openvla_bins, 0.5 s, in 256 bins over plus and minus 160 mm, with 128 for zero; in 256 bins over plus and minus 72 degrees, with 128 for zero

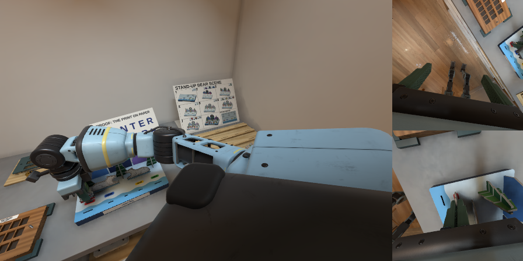R -383 229 519, 0 83 56, -48 -49 73, 2. L -429 182 106, 0 83 56, 45 -50 74, 110. Base. Head -63 34. Camera 541, 0 -83 -56

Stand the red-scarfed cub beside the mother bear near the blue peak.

128 133 131 128 128 128 0 128 128 128 128 128 128 255 128 128 128 128 128
